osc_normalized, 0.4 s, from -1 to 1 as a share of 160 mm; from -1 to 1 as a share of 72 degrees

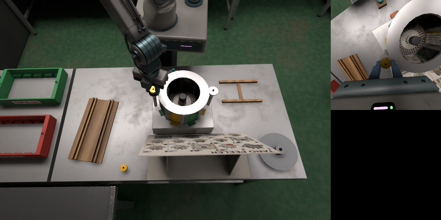R 445 19 205, 0 0 -100, 28 96 0, 29. Base. Camera 826 125 848, -42 -7 -90, -11 99 -3

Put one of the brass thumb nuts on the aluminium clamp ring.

[-0.017, -0.013, -0.001, 0.000, 0.000, -0.712, 1.00, 0.000, 0.000, 0.000]
